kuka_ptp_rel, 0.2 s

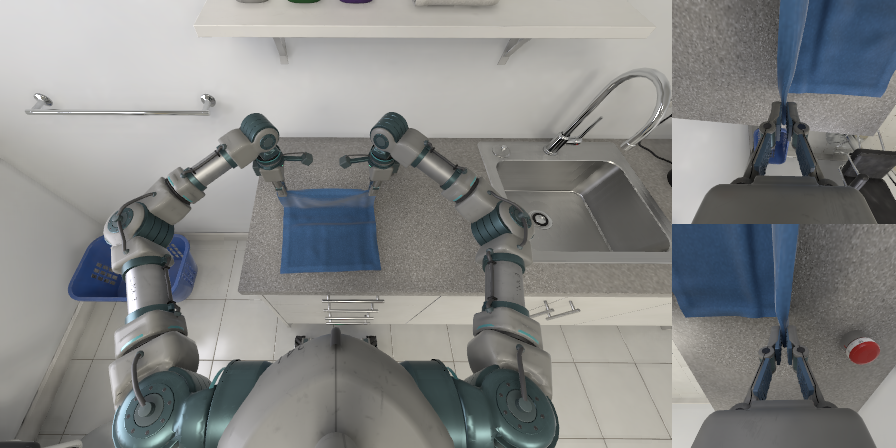R joints 82 25 -69 84 79 -103 -39, 555 -109 1032, 2 4 -100, 100 7 2, 5. L joints 85 33 -75 87 85 -98 -34, 551 158 1033, 2 -5 -100, -100 -6 -1, 5. Torso joints 388. Base. Head 0 60. Camera 71 1 1675, 50 0 -87, 0 -100 0

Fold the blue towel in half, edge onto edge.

R: PTP_REL {A1 2.27, A2 4.11, A3 -3.11, A4 7.96, A5 4.76, A6 1.64, A7 5.22}
R: GRIP(6.6)
L: PTP_REL {A1 0.06, A2 2.51, A3 0.92, A4 7.41, A5 1.62, A6 -1.23, A7 5.03}
L: GRIP(6.0)
